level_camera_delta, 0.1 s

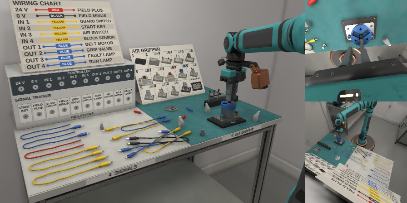R 336 359 1031, 1 100 -3, 80 0 60, 23. Base. Camera 485, 1 35 94, 100 -2 0

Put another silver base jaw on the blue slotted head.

R480501482501444501500 B500500500
